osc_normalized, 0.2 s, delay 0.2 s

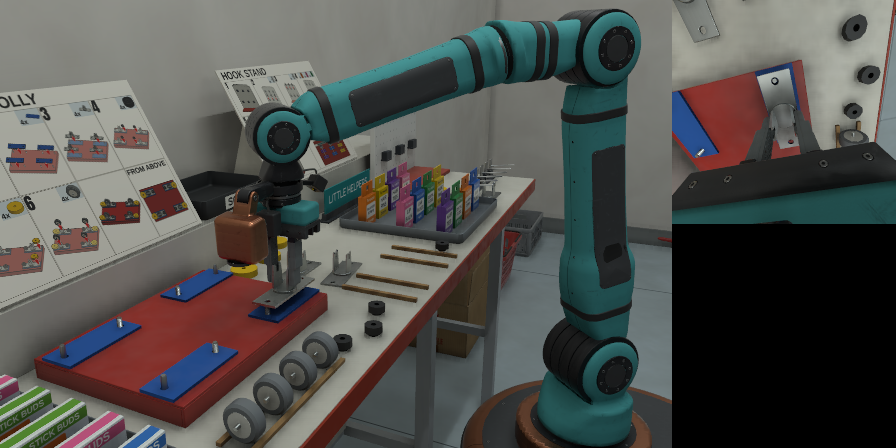R 506 415 80, 0 0 -100, -100 3 0, 29. Base. Camera 38 1196 447, 41 -86 -30, -90 -43 -2

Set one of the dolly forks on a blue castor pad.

[0.001, 0.000, -0.029, 0.000, 0.000, 0.000, 0.70, 0.000, 0.000, 0.000]
